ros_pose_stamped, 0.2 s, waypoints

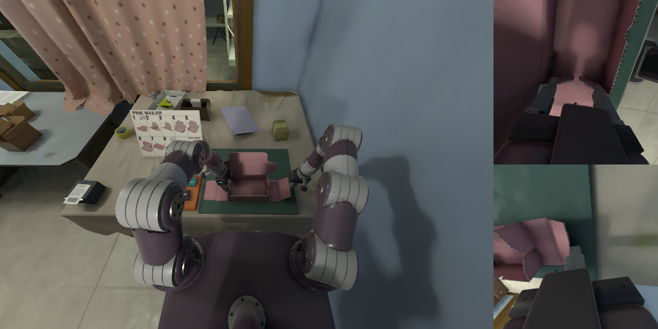R 452 -251 802, 1 24 -97, 0 -97 -24, 0. L 452 100 825, 2 -21 -98, -100 2 -2, 70. Base. Head 0 54. Camera 13 -4 1620, 58 0 -81, 0 -100 0
right_pose: {position: {x: 0.4521, y: -0.2510, z: 0.8021}, orientation: {x: -0.993, y: 0.002, z: -0.002, w: 0.120}}
right_gripper: {position: 0.0000}
left_pose: {position: {x: 0.4523, y: 0.1001, z: 0.8246}, orientation: {x: 0.695, y: -0.711, z: 0.081, w: 0.066}}
left_gripper: {position: 0.0704}
base: {forward: 0.0000, left: 0.0000, turn_left: 0.000}
head: {pan: 0.001, tilt: 0.950}

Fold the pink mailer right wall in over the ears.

right_pose: {position: {x: 0.4507, y: -0.2339, z: 0.7995}, orientation: {x: -0.978, y: -0.002, z: -0.001, w: 0.207}}
left_pose: {position: {x: 0.4508, y: 0.1016, z: 0.8178}, orientation: {x: 0.696, y: -0.711, z: 0.082, w: 0.062}}
left_gripper: {position: 0.0705}
base: {forward: 0.0001, left: -0.0001, turn_left: 0.001}
head: {pan: 0.000, tilt: 0.948}
